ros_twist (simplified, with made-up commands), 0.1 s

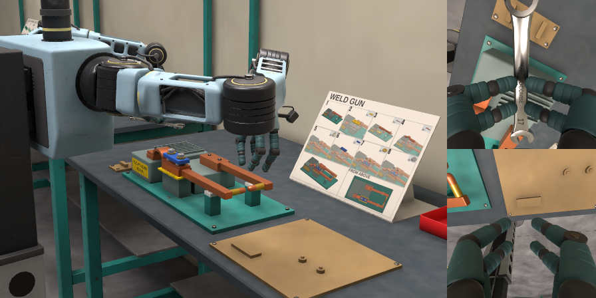R 374 -289 197, -17 4 -98, -20 -98 0, 25, tips 19 -21 131, 19 21 132, -19 20 131, -19 -20 131. L 511 331 146, -2 2 -100, 94 34 -1, 7, tips 19 11 109, 19 -12 110, -19 -13 109, -19 11 109. Base. Camera -527 -1288 611, 61 75 -27, 78 -63 1

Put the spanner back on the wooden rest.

right_twist: {linear: {x: 0.000, y: 0.000, z: 0.000}, angular: {x: 0.00, y: 0.00, z: 0.00}}
right_gripper: {position: 0.025}
right_thumb: {thumb_x: 0.000, thumb_y: 0.000, thumb_z: 0.000}
right_index: {index_x: 0.000, index_y: 0.000, index_z: 0.000}
right_middle: {middle_x: 0.000, middle_y: 0.000, middle_z: 0.000}
right_ring: {ring_x: 0.000, ring_y: 0.000, ring_z: 0.000}
left_twist: {linear: {x: -0.038, y: 0.156, z: -0.013}, angular: {x: 0.01, y: 0.01, z: 1.88}}
left_gripper: {position: 0.000}
left_thumb: {thumb_x: 0.000, thumb_y: 0.000, thumb_z: 0.000}
left_index: {index_x: 0.000, index_y: 0.000, index_z: 0.000}
left_middle: {middle_x: 0.000, middle_y: 0.000, middle_z: 0.000}
left_ring: {ring_x: 0.000, ring_y: 0.000, ring_z: 0.000}
cmd_vel: {linear: {x: 0.000, y: 0.000}, angular: {z: 0.00}}
